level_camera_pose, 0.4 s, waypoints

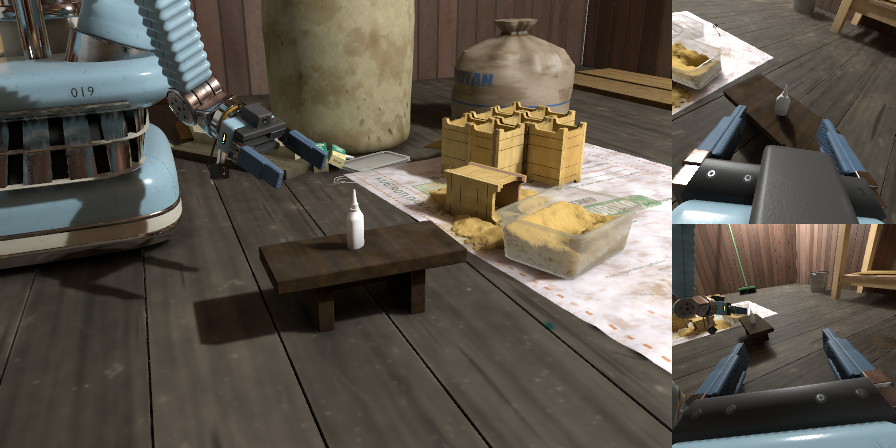R -550 180 767, 98 7 -21, -20 -12 -97, 94. L -68 261 898, 74 40 -54, -59 0 -81, 94. Camera 468, -1 37 93, 100 4 0
R363545442598507479480488403094 L483565474574540446441500419094

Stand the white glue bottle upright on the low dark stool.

L483564474574539446441500419094
